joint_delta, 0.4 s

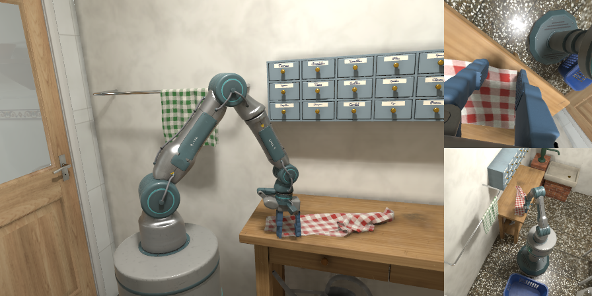R joints 96 34 120 3 31 -75, -7 -441 863, 4 8 -100, 39 92 8, 54. Torso joints 186. Camera -977 181 1509, 90 -37 -25, -40 -92 -7

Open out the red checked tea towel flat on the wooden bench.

R504513482510531489480
